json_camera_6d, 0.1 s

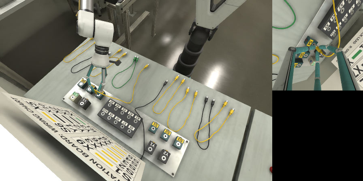R -202 0 690, -24 83 50, -37 40 -84, 14, tips 0 -15 200, 11 6 202, -11 6 202. Base. Camera 688, -2 -46 -89
{"arm": {"position": [-0.202, 0.000, 0.690], "rotation": [0.898, 0.386, -0.212, -0.369, 0.398, -0.840], "gripper": 0.014, "thumb": [0.000, -0.015, 0.200], "index": [0.011, 0.006, 0.202], "middle": [-0.011, 0.006, 0.202]}, "base": [0.000, 0.000, 0.000]}

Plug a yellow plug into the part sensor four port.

{"arm": {"position": [-0.202, 0.000, 0.690], "rotation": [0.898, 0.386, -0.212, -0.369, 0.398, -0.840], "gripper": 0.000, "thumb": [0.000, -0.015, 0.200], "index": [0.003, 0.005, 0.199], "middle": [-0.003, 0.005, 0.200]}, "base": [0.000, 0.000, 0.000]}
